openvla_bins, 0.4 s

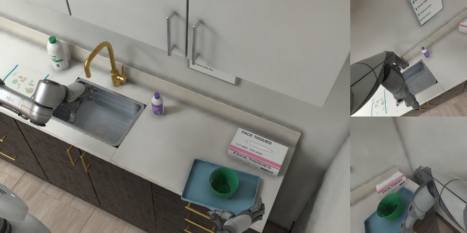R 206 311 1487, -15 -31 94, 98 -16 10, 104, tips 6 -39 115, 25 142 112, 7 143 113, -11 143 108. L -331 -29 1520, 0 58 82, -45 73 -51, 104, tips 9 10 133, 25 -112 135, 6 -113 135, -11 -113 131. Camera 1549, 0 -58 -82

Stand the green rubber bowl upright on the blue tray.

done
